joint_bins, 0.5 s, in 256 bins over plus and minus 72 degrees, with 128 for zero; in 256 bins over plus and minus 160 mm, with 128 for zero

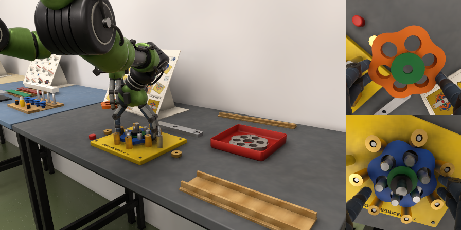R joints -25 5 75 41 -82 83, 424 16 898, 2 1 -100, 41 -91 0, 108, tips 0 -62 146, 12 64 147, -12 63 147. L joints -10 0 90 -32 -66 -123, 515 203 951, 0 0 -100, 77 64 0, 100, tips 0 59 146, 12 -59 146, -12 -57 146. Torso joints 843. Base. Camera -124 -647 1202, 71 65 -29, 67 -74 -4

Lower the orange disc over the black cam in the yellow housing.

141 129 142 127 108 128 225 128 126 128 128 128 128 128 128 128 118 127 129 124 122 136 172 128 128 128 128 128 128 128 128 128 128 128 128 128
